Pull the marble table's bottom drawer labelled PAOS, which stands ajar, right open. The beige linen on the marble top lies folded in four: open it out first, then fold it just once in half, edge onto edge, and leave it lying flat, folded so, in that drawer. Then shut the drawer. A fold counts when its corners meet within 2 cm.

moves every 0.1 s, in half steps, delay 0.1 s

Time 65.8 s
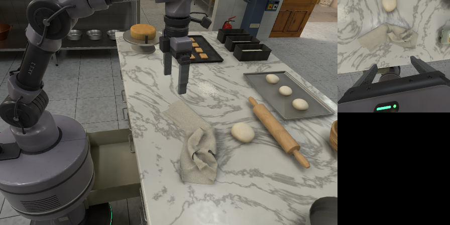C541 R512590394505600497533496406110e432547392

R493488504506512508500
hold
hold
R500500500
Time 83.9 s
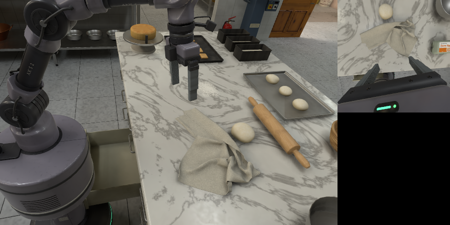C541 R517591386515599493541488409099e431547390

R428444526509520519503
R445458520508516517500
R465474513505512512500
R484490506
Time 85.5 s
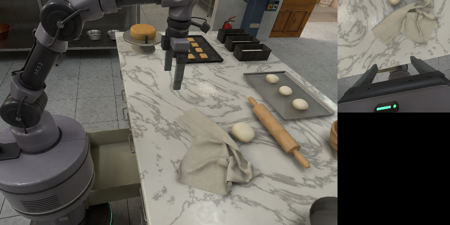C541 R512600411499600499525499403110e436550398

R542576566
R541576563
R537570560
R531554546
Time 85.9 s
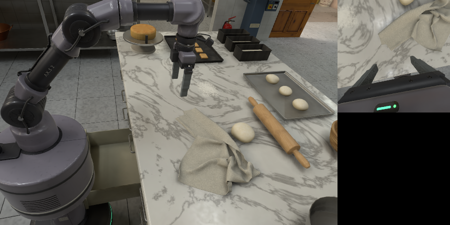C541 R520617425499600499525499403110e445558404

R521536531
R511516513
R503504505502500499500
hold
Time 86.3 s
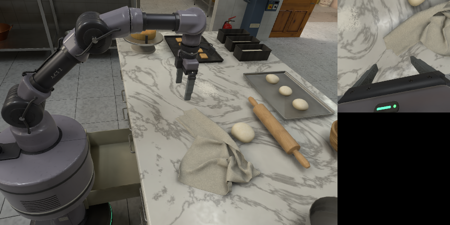C541 R525625432499600499525499403110e450563408

hold
R510514501500492500487
R522532502500482500460
R538558504500468500460
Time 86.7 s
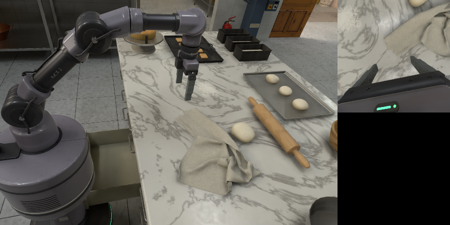C541 R525626432500600500526500403110e450564408

R548578505501458498460
R554590507501454498460
R550592506501456498460
R534588503501470498460
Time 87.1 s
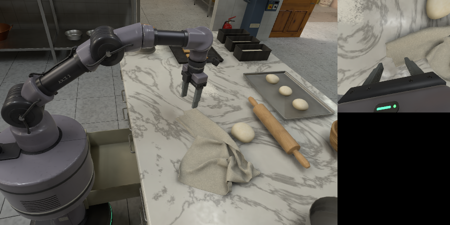C541 R535642434499600500554500416070e460576410

R516578502501486498460
R506556502501496498477
R504532501
R502512501
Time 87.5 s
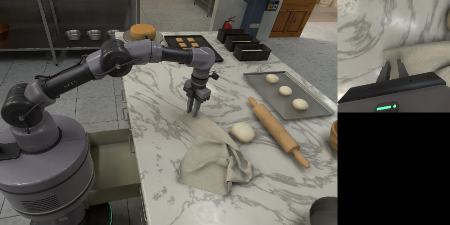C541 R540659434499600500565500424024e464584411

R502506501501500498493
hold
R501508498500500500493
hold
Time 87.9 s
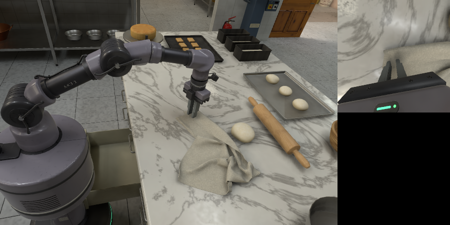C541 R540659434500600500565500424017e464584411

R501508498500500500496
hold
hold
hold
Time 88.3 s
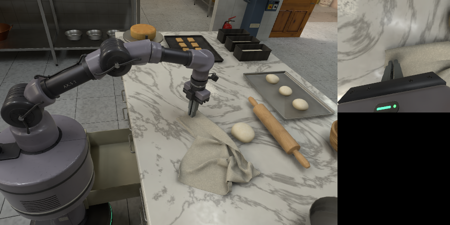C541 R540659434500600501565501424006e464583411

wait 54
R501504498
R501494498
R502480501498500499495
R500458500
R500444500
R500450500
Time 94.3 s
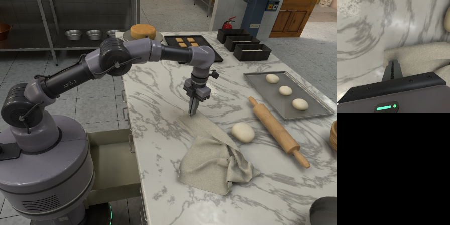C541 R540655434500600500565500424002e463582411

R500466500
R500482500
hold
hold
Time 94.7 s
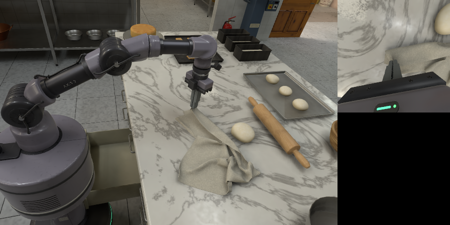C541 R540646434500600500565500424002e463583411

hold
hold
R489500509500502500500
R477498525
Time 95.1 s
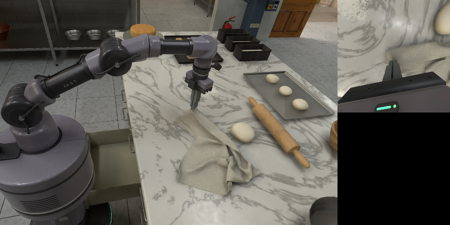C541 R540646434500600500565500424002e464583411

R459496543500504500500
R447494556499506502500
R440494560499508502500
R439494562502506501500
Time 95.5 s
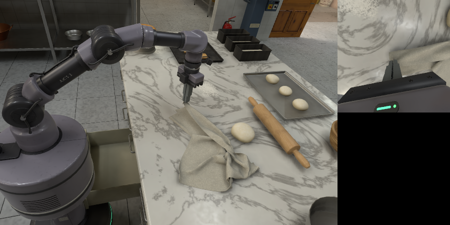C541 R530646444500600499562499422002e457575415

R441494563502506501500
R443492565501508502500
R448492569501510502500
R455490573502510501500
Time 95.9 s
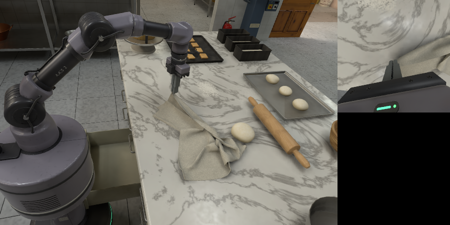C541 R517644458500600500558500418002e449567420

R468486578502512499500
R479486581502514499500
R492486583505516497500
R506486583508518494500
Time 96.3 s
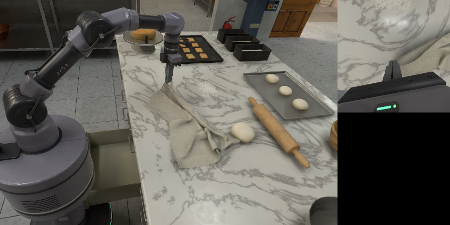C541 R511641475501600500549500413002e445568427

R531486575514520487500
R557490565520520481500
R575496550523520475500
R585502538526518474500
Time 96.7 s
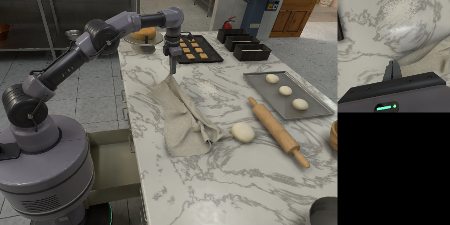C541 R518639491512599510536505407002e448577435

R584512527524516473500
R576524519522514473500
R565532512521512477500
R557540505518510480500
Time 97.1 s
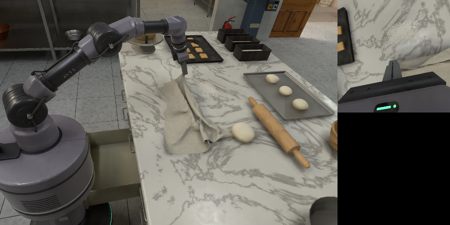C541 R535643496530593522527514405002e450579434

R549546501516508481500
R543548502513506483500
R535540499510506486500
R528532497507504490524
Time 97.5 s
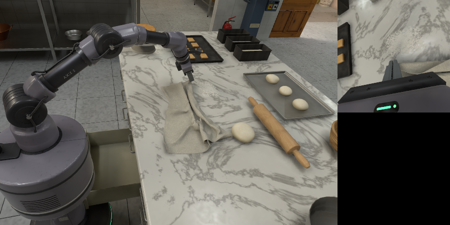C541 R543652497540587529524521405002e451580432

R516516496
hold
hold
hold
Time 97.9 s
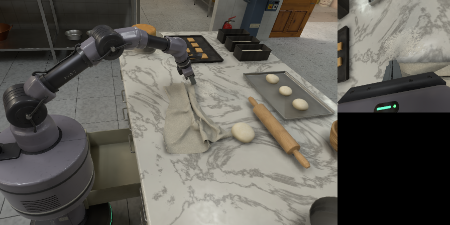C541 R547656497545584531523523405007e452581432

hold
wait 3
R500502500
hold
R502498501
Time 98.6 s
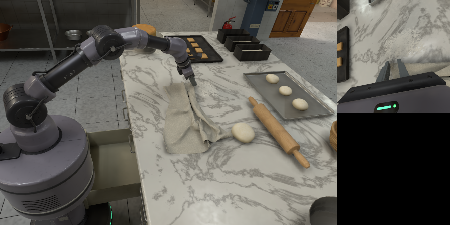C541 R547656497545584531523523405026e452581432

R503484505
R503468505500500500503
R498442499499500502500
R489424489497500503512
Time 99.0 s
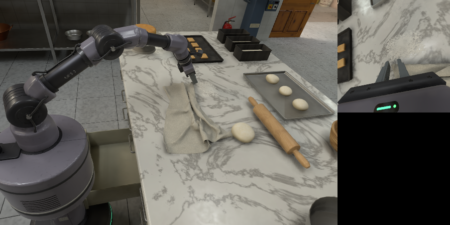C541 R547651498545584531523523405026e452581432

R468424466493500509500
R448434446490498512521
R441438436490498514500
R440440433489498516530
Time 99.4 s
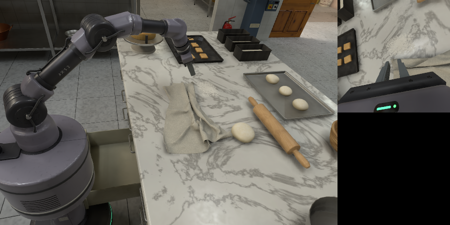C541 R540635489540587528522520405026e447571427

R440440433489498516500
R440440433489498516520
R438440433487498515500
R438440431487498515508
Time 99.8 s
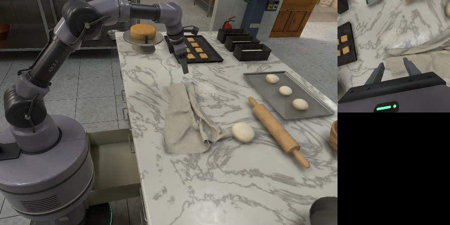C541 R527622475531592522522516404064e439558419

R438440433489498516500
R438440433489498518509
R440442433487498517500
R440442433487498515509
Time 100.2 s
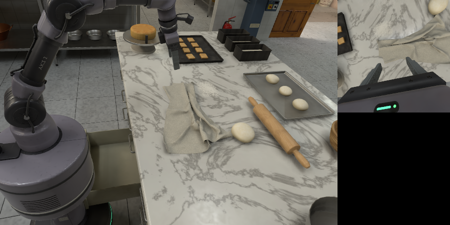C541 R515610462523596517523512403081e430550412

R438440433487498515500
R438438431487498517508
R440440433487498517500
R440440433489498516509
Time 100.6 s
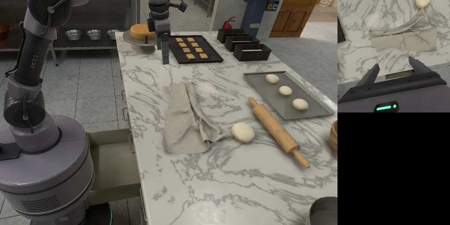C541 R501595446512599509524506403098e423545406

R440442433489498516500
R442446438487498515503
R457460455490498514500
R471474469493500510500
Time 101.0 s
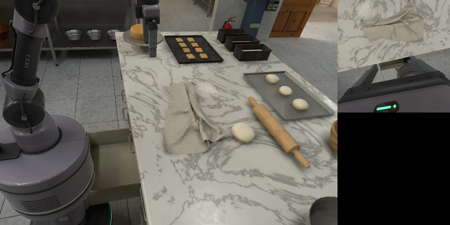C541 R488583433503600503525502403110e418542401

R488488484
R495498495
hold
hold
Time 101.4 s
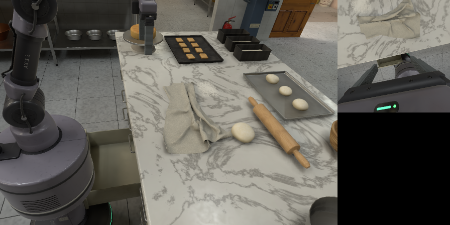C541 R486580430500600501525501403110e418542401

R505510512
R511522526
R523538546501500498500
R530550562503500497500
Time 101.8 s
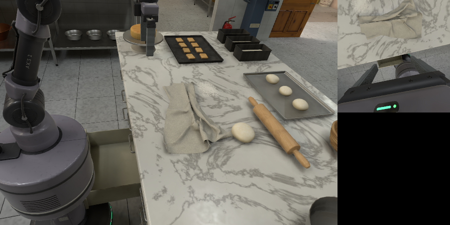C541 R488584434500600500525500403110e419543402

R534558572504500495500
R537562575504500495500
R537562577505500495500
R536560579
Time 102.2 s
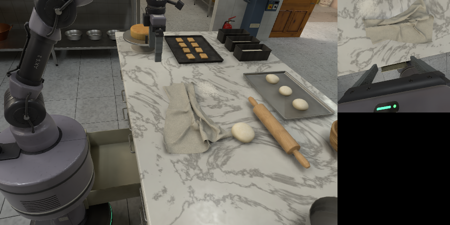C541 R495596449502600501525501403110e426547409

R537560577505500495500
R537562577506498493500
R537562577
R537560577505500495500
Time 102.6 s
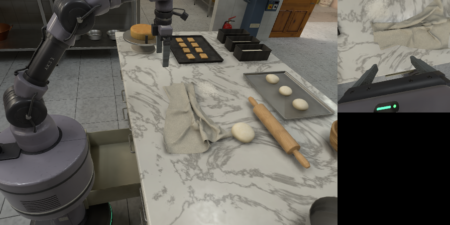C541 R502610466504600503526502403110e434554418

R537560575506500493500
R535556570
R526542555
R519528536503500497500
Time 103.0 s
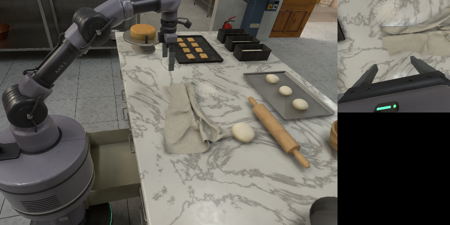C541 R510622481506600505526503403110e442567429

R510512517
hold
hold
hold
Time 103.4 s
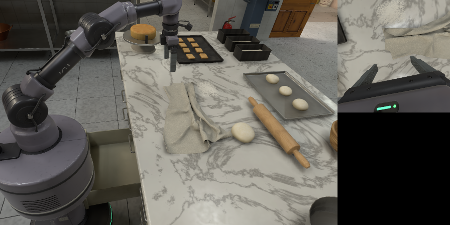C541 R511625484507600506526504403110e445571432

R504504501502492499495
R507512504502480499479
R513524506501464496500
R520536510502446494460
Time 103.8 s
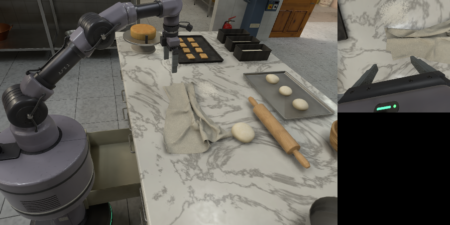C541 R512627485507599508536504407100e445571431

R526546511504432495478
R529554514504422495475
R531556515504418493500
R529556516504416493479
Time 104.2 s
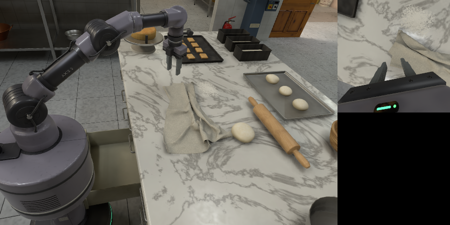C541 R518637488505599513579504438045e449576432

R527556514504420493500
R526562511504432493500
R516566509503458497500
R507566504502484499500
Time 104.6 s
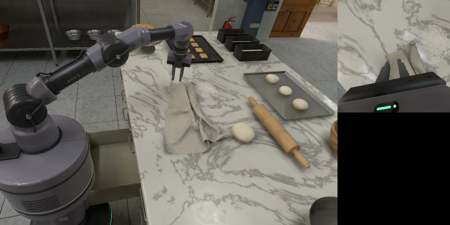C541 R523651490501598517599501489026e456588434

R504550501
R500526500501500498500
R500510500
R500506500500500500492
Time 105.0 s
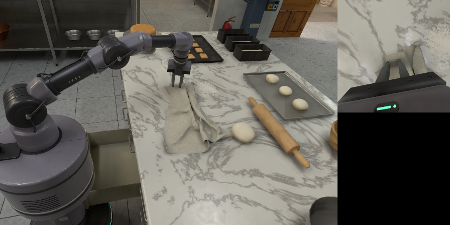C541 R523659490501598518600500493026e457590434

R502506501
hold
hold
hold
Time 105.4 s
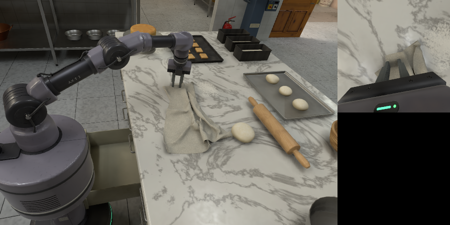C541 R523659490501598518600501493026e457591434

hold
R500506500500502500493
hold
R502506501500500500496
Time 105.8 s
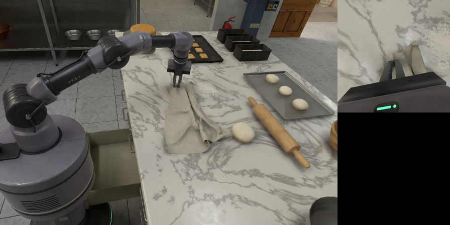C541 R523659490501598518600501493012e457590434

hold
R502506501500500500495
hold
hold
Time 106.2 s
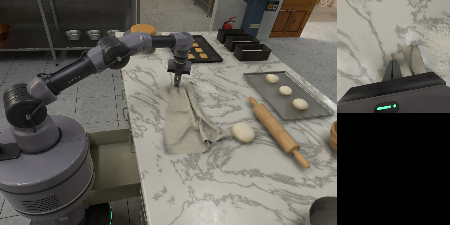C541 R524659490501598518600501493002e457590434

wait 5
R500504500
R500494500
R500478500
R500456500
R500444500
R500452500
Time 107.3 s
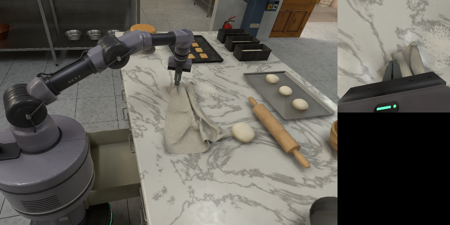C541 R524654490501598518600500493002e457590433

R500466500
R498484499
R498496499
hold
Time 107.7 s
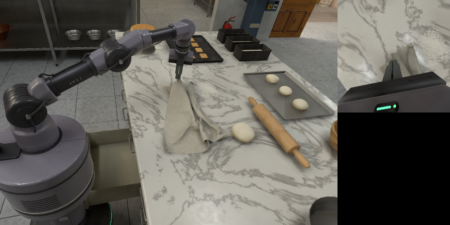C541 R524646490501598518600500493002e458593434

hold
hold
R497486497497500495500
R495468495496498493500
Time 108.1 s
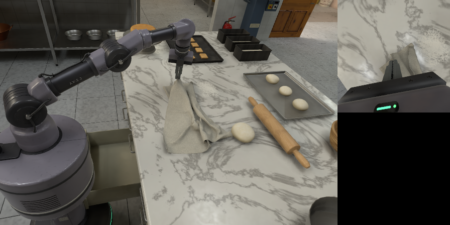C541 R524646490501598518600501493002e458594434

R489444489495494486500
R485430486494492484500
R472422482491490487500
R464426480490490493500
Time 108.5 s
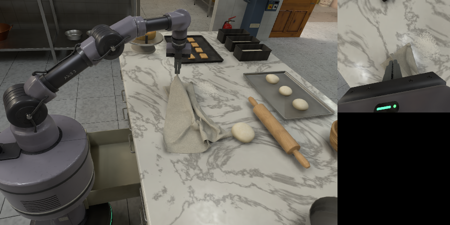C541 R522638489508598516600493496002e451578432

R451438476489490503500
R435446474489488511500
R425462473489486518500
R419478471487486523500
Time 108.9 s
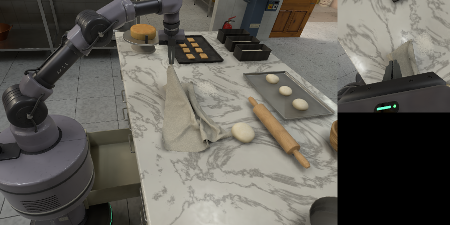C541 R511621483509599510599491505002e443567429

R415498470488488528500
R414516472488488530500
R416530473488490530500
R420542476488490528500
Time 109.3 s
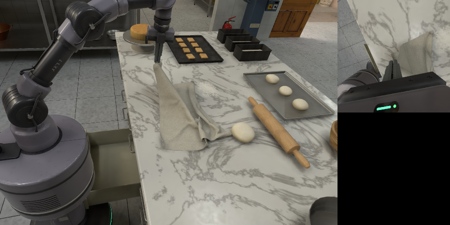C541 R494620477491600502598509515002e438561427

R427548478491490525500
R433552479494492523500
R441552482495494519500
R450554484496496515500
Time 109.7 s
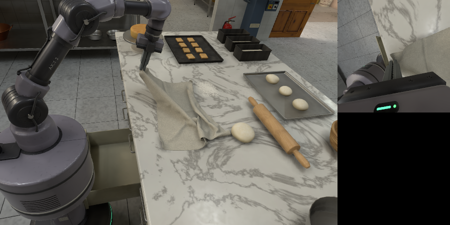C541 R478630472474596494594527520002e434558425

R456558488497496512500
R461560489497498510500
R463560490498498508500
R468558489500498508500
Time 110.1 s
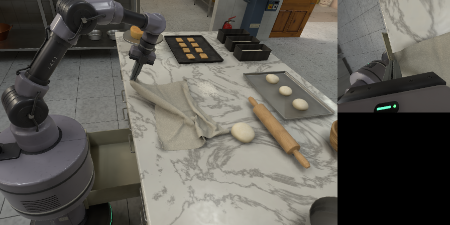C541 R467642469465593491591536522002e433557426

R483552493500498506500
R502546499
R512538501
R513526504500500500520
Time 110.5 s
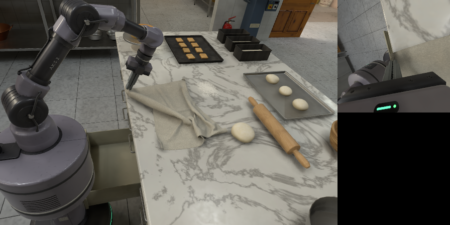C541 R463653467461592490589540523002e435560427

R510512503
R504502501
R500496500
R500494500
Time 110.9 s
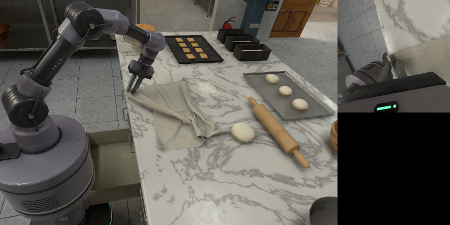C541 R466658468461591489588541523018e437562429

hold
R500498500
R500498500
hold
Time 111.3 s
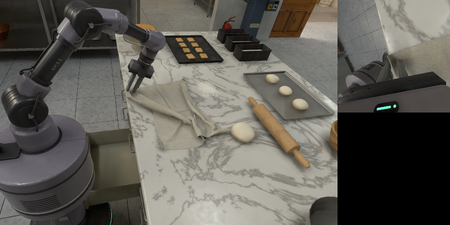C541 R466657468461591490588540523022e437562428

hold
hold
R504486501
R510468501
R519442499501504498500
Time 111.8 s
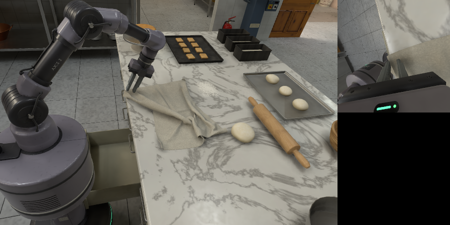C541 R466655468461591490588540523022e437561428

R525422492499510498511
R526416472495522495500
R528422452494536492522
R525426439493544490500
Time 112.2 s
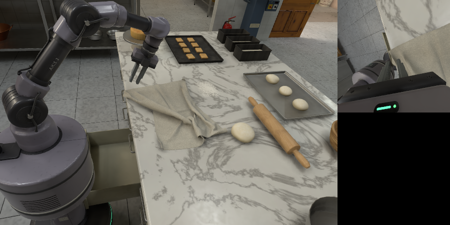C541 R471640466463593492591538515022e435558424

R525428432491548489532
R525430432491548489500
R526430430491548489511
R527430431491548489500
